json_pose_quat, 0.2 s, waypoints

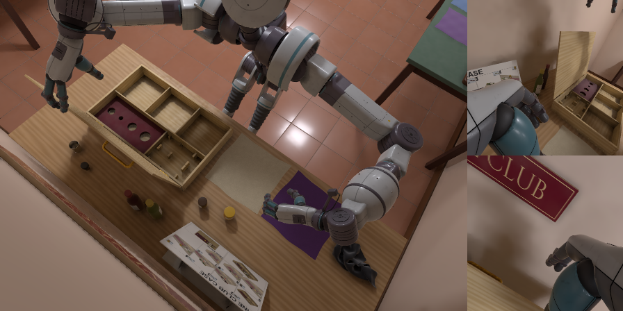R 708 -203 1422, 0 0 -100, 100 0 0, 119, tips 21 -14 152, 30 130 154, 6 130 155. L 519 448 1169, -48 -50 -72, -79 60 11, 60, tips 21 -18 153, 30 -98 155, 6 -98 154. Base. Camera 906 426 2197, -36 -18 -91, -59 80 8
{"right": {"position": [0.708, -0.203, 1.422], "rotation": [0.000, 0.707, 0.707, 0.002], "gripper": 0.119, "thumb": [0.021, -0.014, 0.152], "index": [0.030, 0.130, 0.154], "middle": [0.006, 0.130, 0.155]}, "left": {"position": [0.519, 0.448, 1.169], "rotation": [0.357, 0.430, -0.821, 0.119], "gripper": 0.060, "thumb": [0.021, -0.018, 0.153], "index": [0.030, -0.098, 0.155], "middle": [0.006, -0.098, 0.154]}, "base": [0.000, 0.000, 0.000]}

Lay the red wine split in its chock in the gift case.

{"right": {"position": [0.709, -0.203, 1.420], "rotation": [0.000, 0.707, 0.707, 0.000], "thumb": [0.021, -0.013, 0.152]}, "left": {"position": [0.526, 0.403, 1.155], "rotation": [0.359, 0.394, -0.839, 0.106], "thumb": [0.022, -0.017, 0.153], "index": [0.030, -0.099, 0.154], "middle": [0.006, -0.099, 0.154]}, "base": [-0.001, 0.000, 0.000]}
